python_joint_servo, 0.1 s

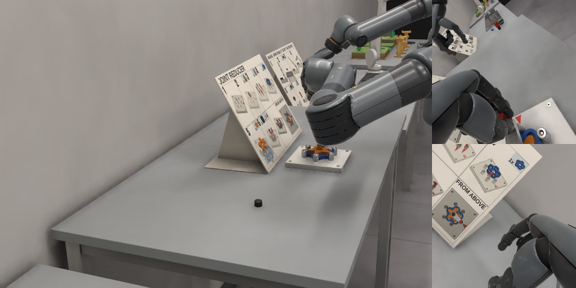R joints 43 113 -54 132 79 -36 34, 512 -343 965, 0 0 -100, 97 24 0, 26, tips 17 17 124, 26 76 125, 6 44 75, -13 40 67. L joints 50 54 -60 135 66 -58 6, 401 -35 904, 1 -3 -100, -16 99 -3, 3, tips 17 -36 123, 24 -53 125, 6 -58 124, -13 -42 56. Torso joints 607. Camera 48 1517 1373, 39 -87 -31, -91 -40 -3
right.servo_j([0.753, 1.970, -0.944, 2.300, 1.385, -0.623, 0.588])
right.gripper.move(0.026)
right.move_thumb(0.017, 0.017, 0.124)
right.move_index(0.026, 0.076, 0.125)
right.move_middle(0.006, 0.044, 0.075)
right.move_ring(-0.013, 0.040, 0.067)
left.servo_j([0.880, 0.938, -1.052, 2.357, 1.153, -1.009, 0.112])
left.gripper.move(0.003)
left.move_thumb(0.017, -0.036, 0.123)
left.move_index(0.024, -0.053, 0.125)
left.move_middle(0.006, -0.058, 0.124)
left.move_ring(-0.013, -0.042, 0.056)
torso.move(0.607)

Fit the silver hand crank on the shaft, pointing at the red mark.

right.move_index(0.027, 0.076, 0.125)
right.move_middle(0.006, 0.043, 0.075)
right.move_ring(-0.013, 0.040, 0.066)
left.servo_j([0.876, 0.937, -1.056, 2.348, 1.151, -1.003, 0.104])
left.gripper.move(0.000)
left.move_thumb(0.019, -0.051, 0.118)
left.move_index(0.023, -0.046, 0.122)
left.move_middle(0.006, -0.050, 0.120)
